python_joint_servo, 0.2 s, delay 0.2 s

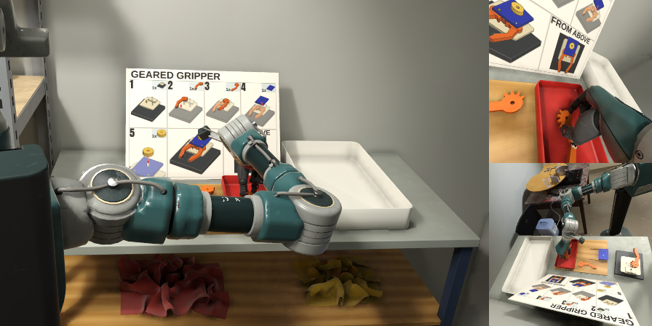R joints 122 108 -116 106 50 -76 59, 381 -604 30, 1 -2 -100, 54 -84 2, 15, tips 15 25 124, 15 66 125, 7 45 63, -10 43 56, -22 42 51. Torso joints 583. Base. Camera -683 12 656, 80 -45 -41, -46 -89 7
arm.servo_j([2.130, 1.884, -2.030, 1.847, 0.865, -1.321, 1.028])
arm.gripper.move(0.015)
arm.move_thumb(0.015, 0.025, 0.124)
arm.move_index(0.015, 0.066, 0.125)
arm.move_middle(0.007, 0.045, 0.063)
arm.move_ring(-0.010, 0.043, 0.056)
arm.move_little(-0.022, 0.042, 0.051)
torso.move(0.583)
base.move(0.000, 0.000, 0.000)

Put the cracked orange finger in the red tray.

arm.servo_j([2.122, 1.883, -2.031, 1.845, 0.864, -1.312, 1.033])
arm.gripper.move(0.000)
arm.move_thumb(0.017, 0.035, 0.122)
arm.move_index(0.016, 0.056, 0.122)
arm.move_ring(-0.010, 0.043, 0.057)
arm.move_little(-0.021, 0.042, 0.052)
